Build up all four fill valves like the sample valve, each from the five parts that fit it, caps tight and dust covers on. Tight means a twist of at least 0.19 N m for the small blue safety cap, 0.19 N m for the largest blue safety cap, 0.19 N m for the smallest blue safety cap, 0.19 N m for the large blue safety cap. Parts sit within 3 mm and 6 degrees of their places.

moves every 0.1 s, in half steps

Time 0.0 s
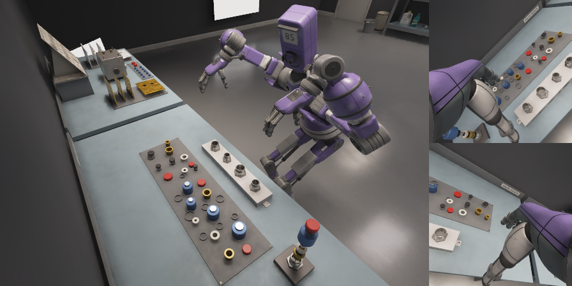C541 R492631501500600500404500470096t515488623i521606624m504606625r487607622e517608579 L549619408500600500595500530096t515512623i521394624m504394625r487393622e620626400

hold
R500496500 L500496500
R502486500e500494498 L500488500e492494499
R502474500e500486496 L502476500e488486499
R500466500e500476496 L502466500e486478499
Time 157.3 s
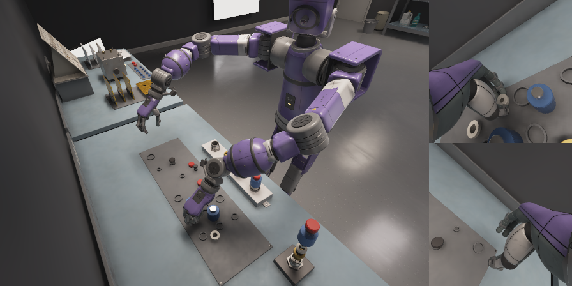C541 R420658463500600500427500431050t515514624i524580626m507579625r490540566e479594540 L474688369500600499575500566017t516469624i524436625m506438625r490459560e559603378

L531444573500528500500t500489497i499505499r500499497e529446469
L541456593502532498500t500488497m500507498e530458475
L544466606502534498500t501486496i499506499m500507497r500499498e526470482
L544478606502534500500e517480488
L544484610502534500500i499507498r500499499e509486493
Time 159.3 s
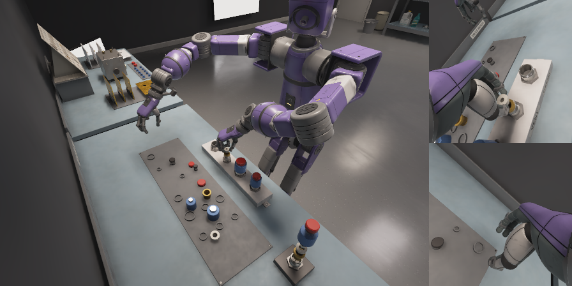C541 R420658463500600500427500431050t515514624i524580626m507579625r490540566e479594540 L505676443499600500599501489017t515469624i524436625m506438625r490457556e558595377

L502514496498500504500
L502514498
L500514500
L500512500
hold
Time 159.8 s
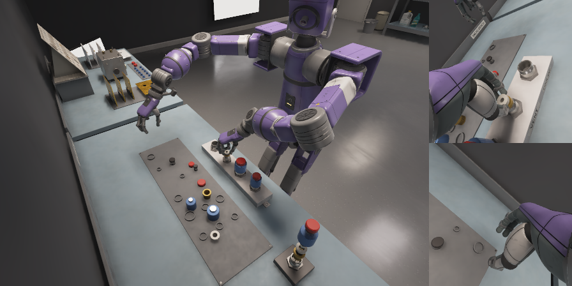C541 R420658463500600500427500431050t515514624i524580626m507579625r490540566e479594540 L506679442497600499599503489017t515469624i524436625m506438626r490457556e559599377

L500502500
hold
hold
R506502497t500506500i500494499m500495500 Lt500495499i499503499m500503499
R511502493500498500500 L500500500500502500500t501500500i500501500m500501500
R515504491t500505500i500494500m500495500 L500500500500504500500t500501500i500499500m500499500
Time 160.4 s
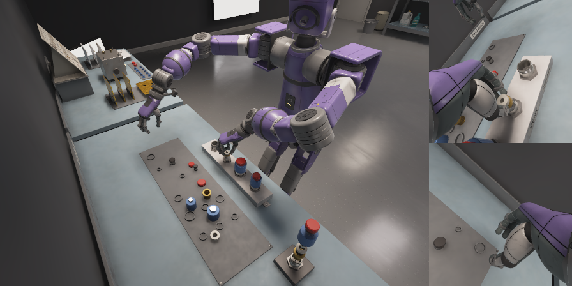C541 R422659462500600500428500431040t515519625i524574625m507575625r490540566e479594540 L506679442497600499599503488019t516470625i524436626m506438626r490457556e559599377

R519506488500498500500t500504500i500496500m500496500 Lt500501500i500498500m500498500
R527512486500496500500t500504499i499499500m500498500e500496498 Lt500501500i500497500m500497500
R536516479500494498500t500501500i500499500m500499500 L500498500500498500500t500502500i500497500m500497500
R542518474500494500500t500503500i500498500m500499500 L500486500500496498500t500508500i500492500m500491500r500501504
R544522474500494500500t501508499i500495499m500496499r500500498 L499470494500496496500t499513500i500488500m500486500r500501505
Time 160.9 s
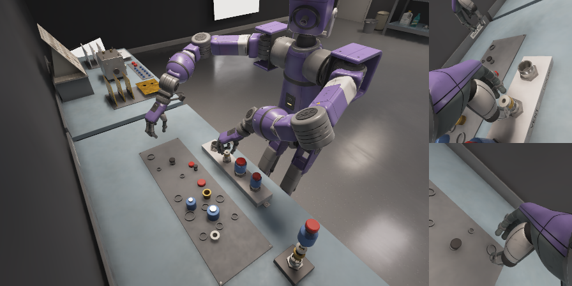C541 R430662457500600500431500428032t515523624i524570625m507571625r490540566e479595540 L506677442498600499599502489032t516476625i524428626m506430626r490458558e559598377

R546522474500492500500t500502500i500499500m500499500r500500501 L499452466502492496500t499512500r500501505e518450482
R548524472500492500500t500497500i500502500r500500501 L498442432502486496500r500501505e541436468
R549526469500492500500 L499446402500484498500t500503500r500501505e565440460
R548524472500492500500 L500460386500484500500e577454461
R548526474500492498500 L499470376500482500500r500501502e583462462
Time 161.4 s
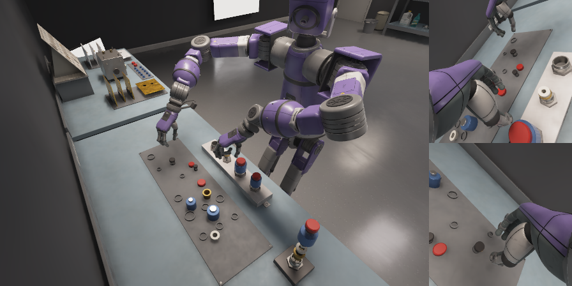C541 R443669449500600501436501423033t515522624i524571625m507571625r490540566e478597537 L505665419500600500600500502050t515486625i524421626m506421626r490459565e572584368

R550528471500494498500 L498476372500482500500e578470471
R548526472500494500500 L499480376500484500500e572484477
R546526474500492500500 L498482374500482500500e568500480
R548526472500492500500 L498484370500482500500e561502484
R546528474500494500500 L498488374500484498500e549510489
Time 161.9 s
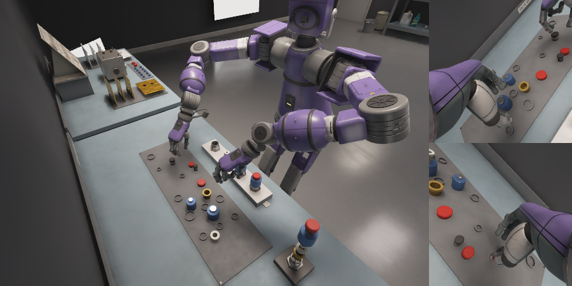C541 R456676442500600501441501419034t515522624i524571625m507571625r490540566e478602533 L505660385500600500598500518050t515486625i524421626m506421626r490460566e591580362

R544524474498494500500 L498488374498482500500
R542526476500494500500 L498494372498482500500
R540526476500492500500 L498496372498482500500
R536522479500494500500 L498494372500482500500e508514497
R529518483500496500500 L499498382500484500500e500518498
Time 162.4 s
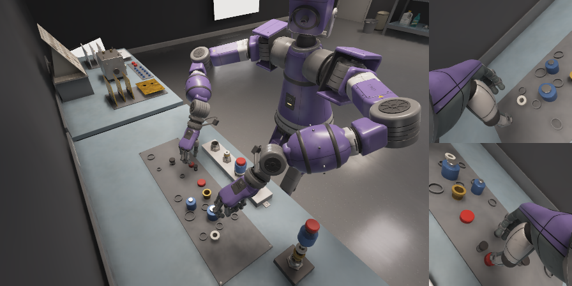C541 R466682436500600500446501416034t515522624i524571625m507571625r490540566e478607527 L504658354500600500595500532050t515486625i524421626m506421626r490460566e598583361

R519516488500496500500 L500502396498486500500
R513512491 L497502426498490500500
R510510495 L498504456498494500500
R506506497 L500502478
hold
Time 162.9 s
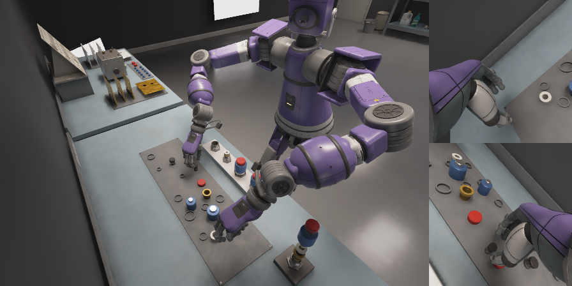C541 R470685434500600500447501415034t515522624i524571625m507571625r490540566e478610525 L504659336500600500592500540050t515486625i524421626m506421626r490460566e596586361

hold
hold
R500518500t500502500i500498500m500498500
R500534500t500504500i500496500m500496500
R500530500t500504500m500495500
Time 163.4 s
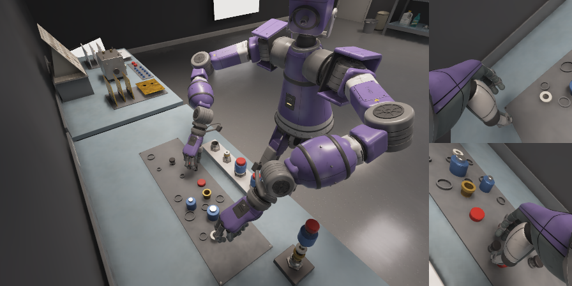C541 R470690434500600501447501415028t515525624i524569625m507568625r490540566e479612524 L504659336500600500592500540050t515486625i524421626m506421626r490460566e596586361

R500516500t500504500i500496500m500495500
R500508500t500503500i500496500m500495500
Rt500503500i500496500m500495500
Rt500503500i500496500m500495500
Rt500504500i500496500m500495500
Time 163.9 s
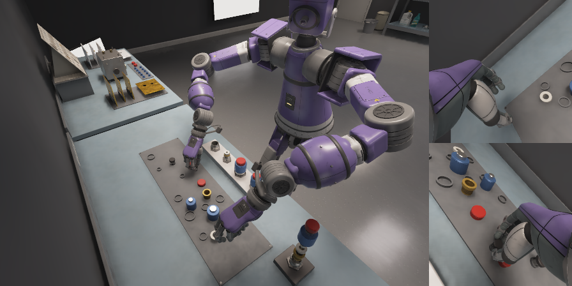C541 R470691434500600500447501415017t515530624i524563625m507560625r490540566e479613524 L504658336500600499592500540050t515486625i524421626m506421626r490460566e596586361

Ri500496500m500495500
Rt500499500i500496500m500498500
Rt500503499i499500500
Rt500509498i499498499m499497498r500500498
Rt501515496i499496498m499495497r500500497
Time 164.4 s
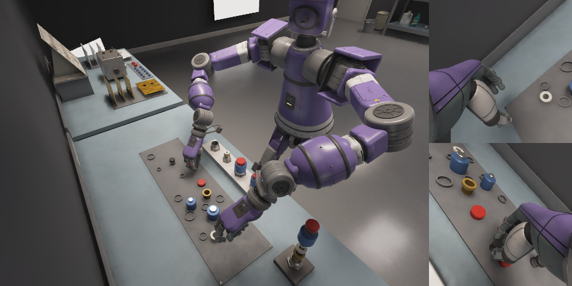C541 R470691434500600500447501415013t515531624i523561625m506558625r490540565e479613524 L504659336500600500592500540050t515486625i524421626m506421626r490460566e596586361

R500498500t501514496i499494498m499494497r500500497
R500488500500498500500t501513496i499493498m500493497r500500497e496486500
R504474502r500500497e494478505
R527458508500494500500i499492498r500500497
R551444511500488500500r500500497
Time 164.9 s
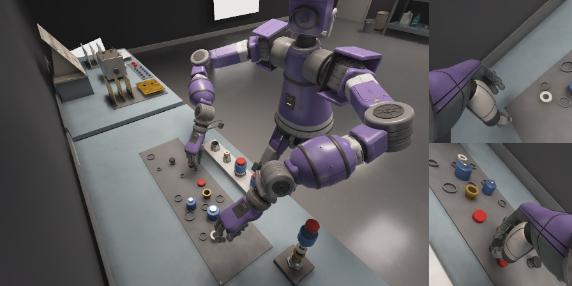C541 R474685435500600500450500413011t516533624i524561625m506557625r490540560e478610525 L504659336500600500592500540050t515486625i524421626m506421626r490460566e596586361

R568438516500484500500
R580440521500482498500t500512496m500495498r500501497
R586444522500482498500e498474520
R588448522502482500500e497476512
R588460522502484500500r500501499e499486506
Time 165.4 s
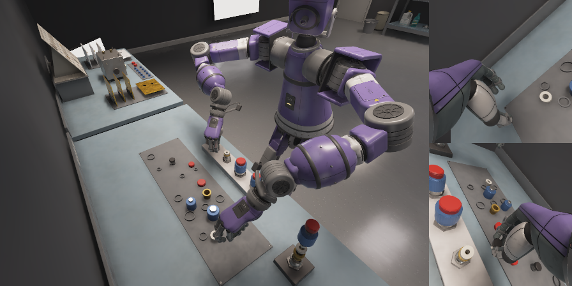C541 R495669440500600500465500406011t515533624i524561626m506557625r490542557e478603532 L504659336500600500592500540050t515486625i524421626m506421626r490460566e596586361

R580476519500486498500e500496500
R553500513500490498500
R527514508502492500500
R510514503502496500500
hold
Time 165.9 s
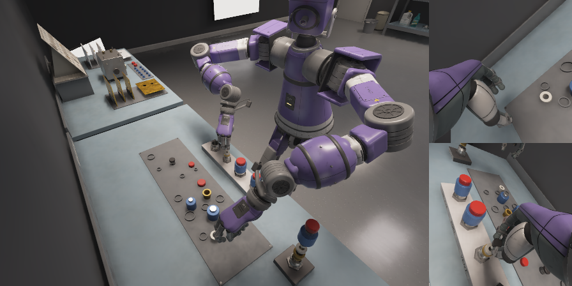C541 R506670443500600501471501404011t515533624i524561626m506557625r490542556e478604532 L504659336500600499592500540050t515486625i524421626m506421626r490460566e596586361

hold
hold
R496506498496500496500
R494514501493500495500
R494518503
R498516500498500500500
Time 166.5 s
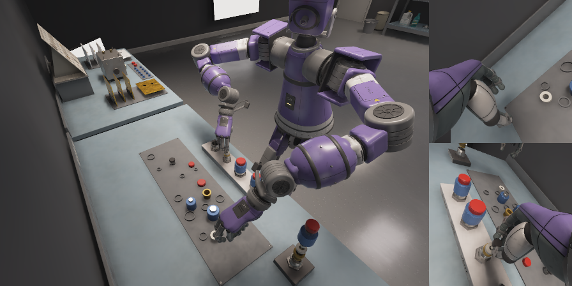C541 R505672443503600498471499404011t515533624i524561626m506557625r490542556e479606534 L504659336500600499592500540050t515486625i524421626m506421626r490460566e596586361

R500518500
R500518500
R500516500
R500514500
Ri498492497r500501500
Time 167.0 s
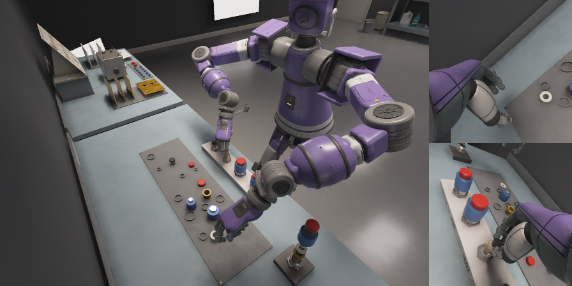C541 R505677443502600497471498404011t515533624i524561626m506557625r490542556e479609534 L504659336500600499592500540050t515486625i524421626m506421626r490460566e596586361

hold
hold
R500502500t500506499i499496499m500498500
R500502500500502500500t500501500i501500500m500500501r500499500
R500502500500504500500t500499500i500501500m500501500
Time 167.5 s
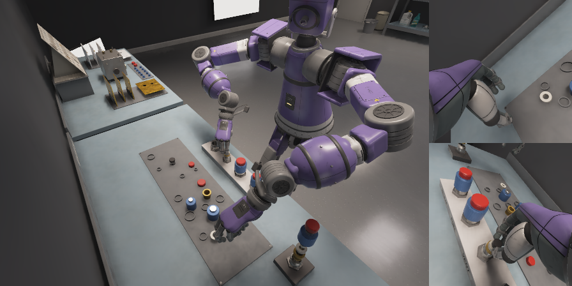C541 R505677443502600497471498404013t515531624i524561625m506556625r490543556e479609534 L504658336500600499592500540050t515486625i524421626m506421626r490460566e596586361

R502502500500504500500t500499500i500502500m500502500
Rt500499500i500502500m500503500
R500498500500498500500t500498499i500503500m500504500
R500488500502496500500t500492500i500508500m500515501r500499504
R495476494504498502500t500486500i500513500m500519500r500499505
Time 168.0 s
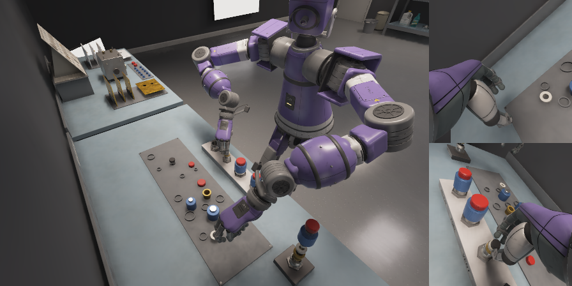C541 R505676443502600498470498404022t515527624i524566625m506563625r490542557e479609534 L504659336500600499592500540050t515486625i524421626m506421626r490460566e596586361

R481466470504502504500t500485500i500515500m500518500r500499505
R467466443504508502500t500491500m500510500r500499505e487472443
R452476418502510502500r500499505e489476427
R443492407500512500500t500499500e495488420
R441504405500512500500
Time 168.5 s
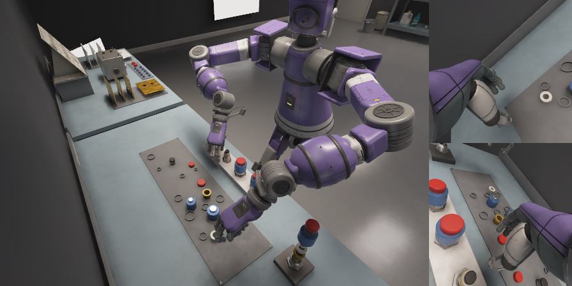C541 R495669427501600500464501407052t515513624i524581625m506581625r490540565e477603518 L504658336500600499592500540050t515486625i524421626m506421626r490460566e596586361

R439508405500512500500
R439510403498512502500
R441516405498512502500
R443520405498512502500e526510411
R443524409498510502500e534510409
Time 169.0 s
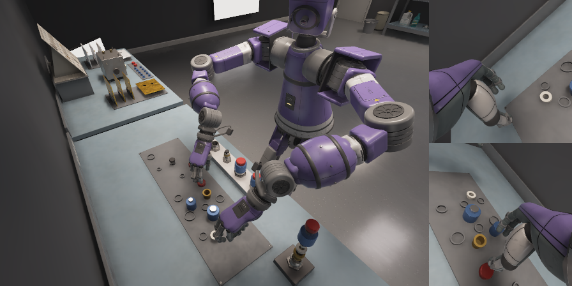C541 R479673401501600501454501411053t515513624i524581625m506581625r490540566e481606495 L504658336500600499592500540050t515486625i524421626m506421626r490460566e596586361

R446528415498510502500e540518412
R451532424498510500500
R467528449498508502500
R481522472
R491514491500502502500
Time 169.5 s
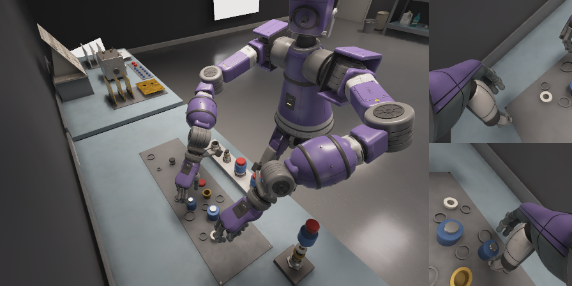C541 R469680384501600501448501415053t515513624i524581625m506581625r490540566e491610477 L504658336500600499592500540050t515486625i524421626m506421626r490460566e596586361

hold
hold
hold
R500532500t500505500i499495500m500495500
R500560500
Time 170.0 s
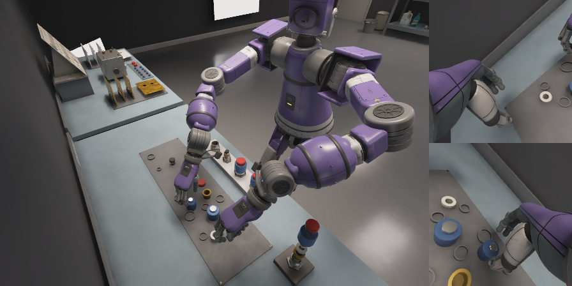C541 R468683384501600501448501415050t515514624i524580625m506580625r490540566e492612476 L504658336500600499592500540050t515486625i524421626m506421626r490460566e596586361

R502556500t500505500i500495500
R500530498t500504500i500495500m500496500
Rt500503500i500495500m500496500
Rt500503500i500495500m500496500
Rt500503500i500495500m500496500
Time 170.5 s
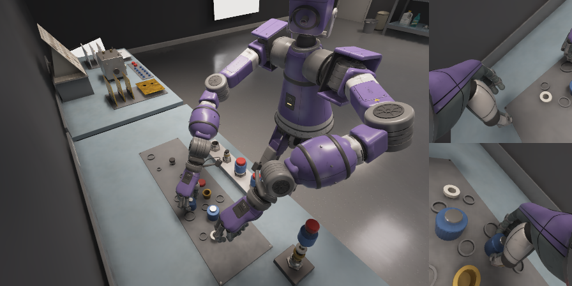C541 R468691384501600501448501415036t515521624i524571625m506572625r490540566e496617474 L504658336500600499592500540050t515486625i524421626m506421626r490460566e596586361

Rt500503500i500495500m500496500
Rt500499500i500499500m500496500
Rt501511498i499494499m500496499r500500499
Rt502525494i499489497m500491497r500500497
Rt503535488i498484495m499486494
R500488500t503532489r500500497
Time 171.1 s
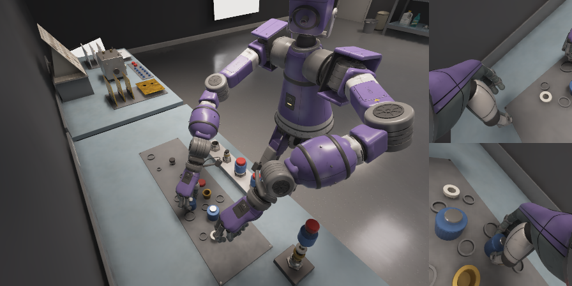C541 R468691384500600501448501415030t515523624i524568625m506569625r490540563e496617474 L504659336500600499592500540050t515486625i524421626m506421626r490460566e596586361

R502470504500494500500t503533488i498482494m499483493r500500497
R514450523498480500500m500483494e456466544
R528438548498466500500r500500497
R543438572500456498500
R554444587502450498500t503533488r500501497
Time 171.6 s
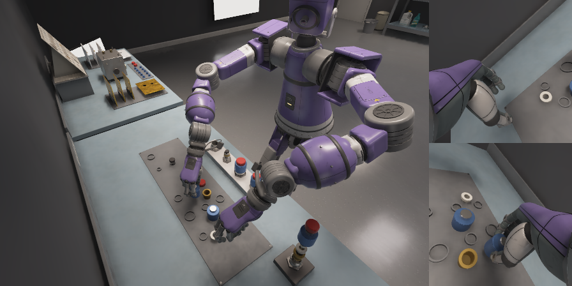C541 R474678393500600500468500405030t515524624i525568625m506569625r490540559e484609488 L504659336500600500592500540050t515486625i524421626m506421626r490460566e596586361

R559452593502448498500e457462600
R563458597502448498500e469464595 L500500500
R563464599502448498500r500501499e478470592
R563464601500448498500e486474590
R566472602502448496500e492480585
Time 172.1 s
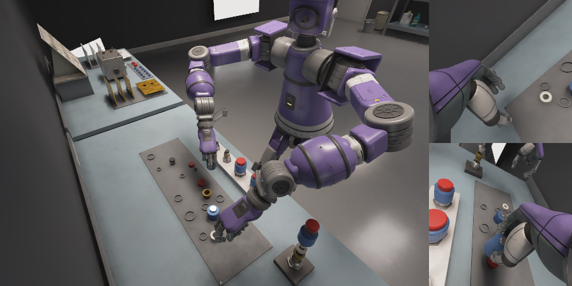C541 R490667419499600500514500401030t515524624i525568625m506569625r490542557e476600514 L504659336500600500592500540050t515486625i524421626m506421626r490460566e596586361

R563478599502450498500t504533488r500501499e499486578
R561490593502452498500e502496570
R554500583502456498500e505500560
R537514557502468498500
R521518530502480498500
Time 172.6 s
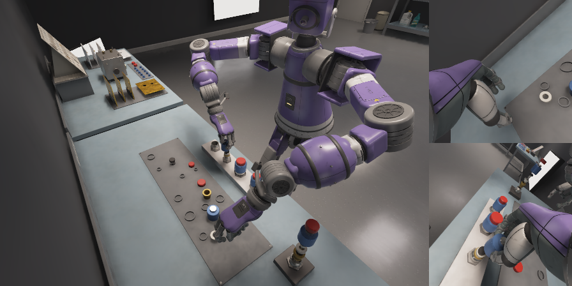C541 R504665441499600499551500414030t515523624i525568625m506569625r490543556e477599531 L504658336500600499592500540050t515486625i524421626m506421626r490460566e596586361

R509516513502490498500
hold
hold
hold
R500510500
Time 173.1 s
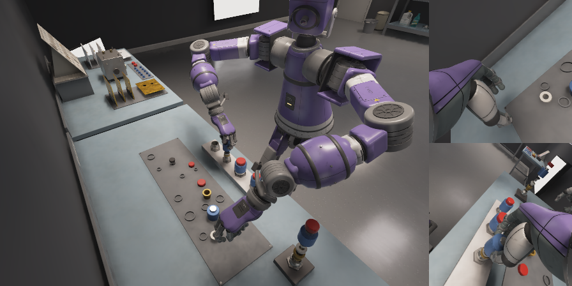C541 R506667443500600500555500417030t515523624i525568625m506569625r490543556e477600532 L504659336500600499592500540050t515486625i524421626m506421626r490460566e596586361

R500518500
R500524500
R500526500
R500528500
R500528500
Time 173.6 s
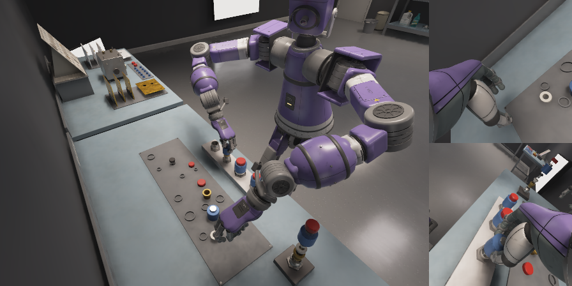C541 R506672443500600500555500417030t515523624i525568625m506569625r490543556e478604531 L504659336500600499592500540050t515486625i524421626m506421626r490460566e596586361

R500524500
R500518500500506500500
R500512500500530500500
R498504500502556502500
R500504500502574500500e515542531
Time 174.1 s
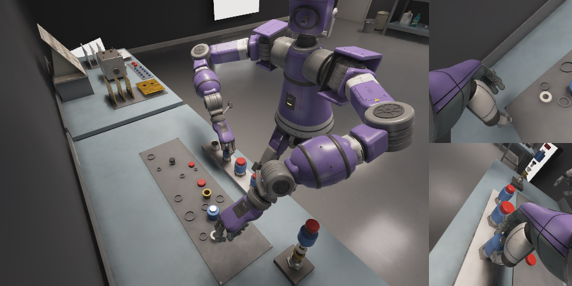C541 R506677442500600501536501407030t515524624i525568625m507569625r490543556e478606532 L504658336500600499592500540050t515486625i524421626m506421626r490460566e596586361

R498506500500584500500
R496506500500592502500t505534488
R496504500500604502500
R496504500500612502500
R494504501500616502500
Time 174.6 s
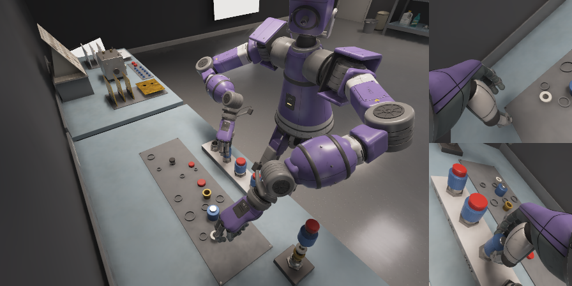C541 R506677442501600501452501413030t516523624i525567625m507569625r490543556e484624532 L504659336500600499592500540050t515486625i524421626m506421626r490460566e596586361

R494504501500614502500
R494504501500616502500e542570406
R496504502502602502500e534546409
R498504500502574502500e492478414
R498504500502554502500e460422417
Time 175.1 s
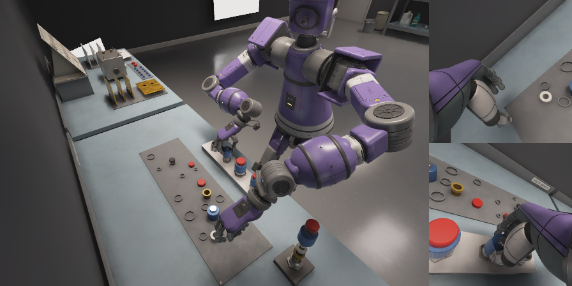C541 R505677442502600499401502485030t516523624i525567625m506568625r490543556e490635510 L504659336500600500592500540050t515486625i524421626m506421626r490460566e596586361

R496502502502548502500e463410423
R496502502502548502500e480426432
R496502502502552502500e492440438
R494502503502562502500e501448440
R494502503502556500500e504464453
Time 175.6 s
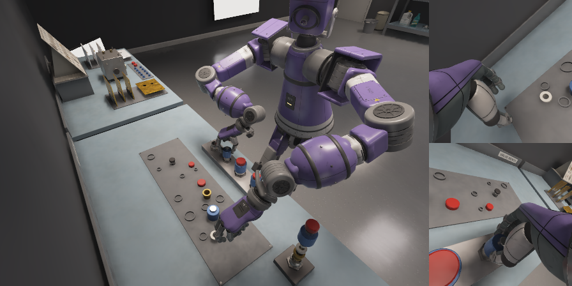C541 R505677442501600499405501532030t516523624i525567625m506568625r490543556e485616492 L504658336500600499592500540050t515486625i524421626m506421626r490460566e596586361

R496502502502532500500
hold
hold
hold
R498502502502498502500t502520495i498491498m500491497e498488496
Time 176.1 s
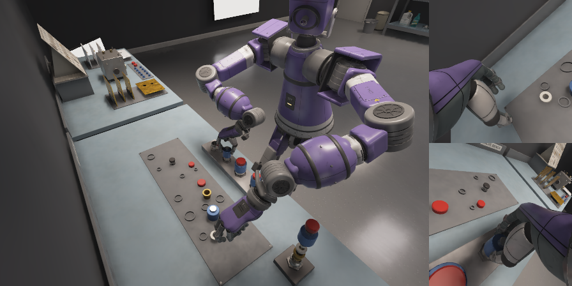C541 R505677442501600500411501545030t516523624i525567625m506568625r490543556e485614490 L504658336500600499592500540050t515486625i524421626m506421626r490460566e596586361

R498500502502496502500t500502500i500499500m500499500e497482494
R498500502500496500500t500499500i500501500m500501500e498486496
R498500502500496500500t500499500i500501500m500502500
R500500500500496500500t500499500i500502500m500502500
R500500500500490500500t499499500i500503500m500503500
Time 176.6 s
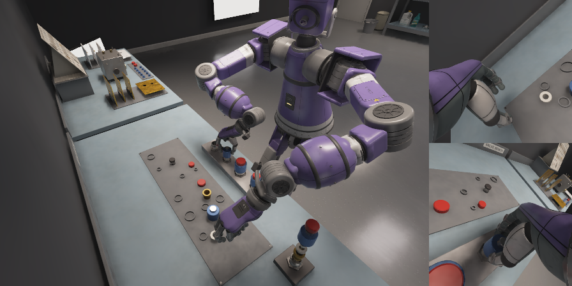C541 R505677443501600500409501541035t517519625i525569625m507570625r490543556e485612489 L504659336500600499592500540050t515486625i524421626m506421626r490460566e596586361

R498500500497468494500t499494499i500508500m500507500r500499503
R496500502497442486500t498495499i499507500r500499505
R496500500498414480500t499497500i499505500r500499506e468454563
R496500498500398476500t499500500r500499506
R498502496504394476500t500501500r500499505e475448577
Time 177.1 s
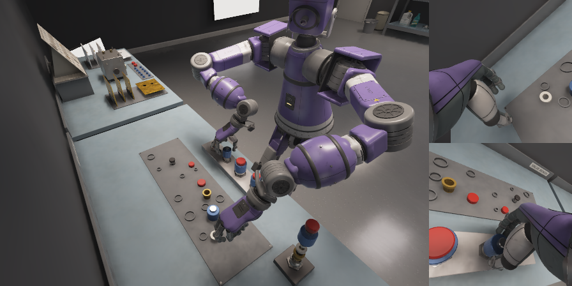C541 R505677443513599504403514482048t515514624i524577625m507577625r490541562e478603502 L504659336500600500592500540050t515486625i524421626m506421626r490460566e596586361

R498504496510390475500
R499504494514390477500t500501500
R501504492514390481500e495458514
R503504494511392489500e499460494
R503500494506390495500
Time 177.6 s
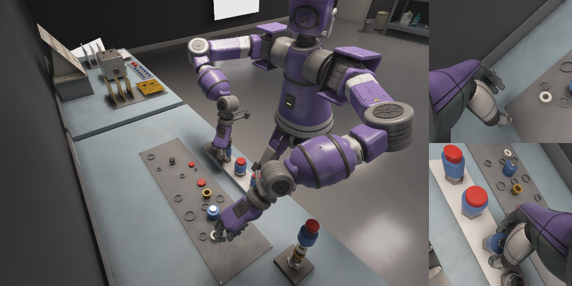C541 R505678443512594532467534412047t515516624i524577625m507577625r490541565e476592510 L504659336500600499592500540050t515486625i524421626m506421626r490460566e596586361

R506500497502392498500r500500501
R506500499500388498500
R506500501500388498500
R504498502498392498500e502496482
R504500504498390500500
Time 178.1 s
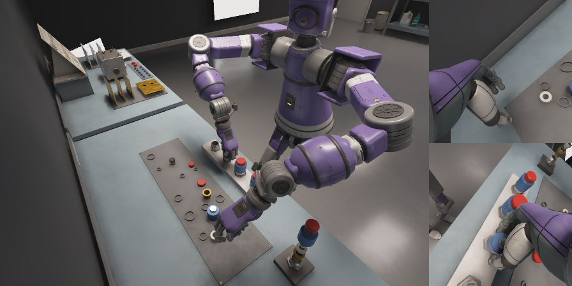C541 R506678442480594528557534425047t515516624i524577625m507577625r490541566e477588506 L504659336500600499592500540050t515486625i524421626m506421626r490460566e596586361

R505500506500388500500
R503500506500390500500e504516478
R503500506500390498500
R501500508500390498500e508508473
R499500506500390500500e509502471
